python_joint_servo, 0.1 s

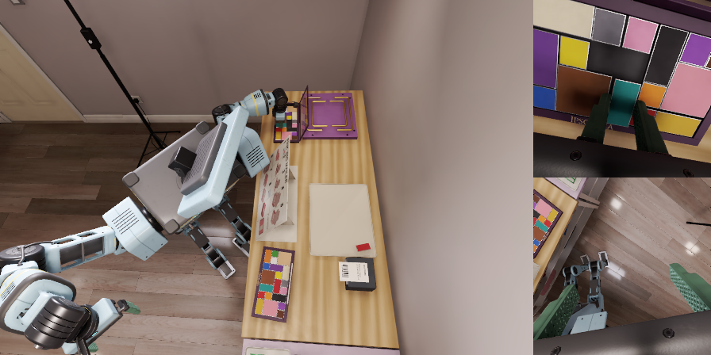R joints 25 134 31 88 138 -112 21, 358 -398 530, 0 0 -100, 0 -100 0, 110. L joints -42 13 82 101 69 -91 -21, -126 645 27, 0 0 -100, 69 -72 0, 28. Torso joints 409. Base. Camera 690 -109 1310, -41 30 -86, 69 72 -7
right.servo_j([0.442, 2.341, 0.540, 1.543, 2.402, -1.952, 0.373])
right.gripper.move(0.110)
left.servo_j([-0.740, 0.223, 1.425, 1.765, 1.203, -1.581, -0.367])
left.gripper.move(0.028)
torso.move(0.409)
base.move(0.000, 0.000, 0.000)

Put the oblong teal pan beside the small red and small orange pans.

left.servo_j([-0.739, 0.223, 1.426, 1.766, 1.202, -1.582, -0.359])
left.gripper.move(0.068)
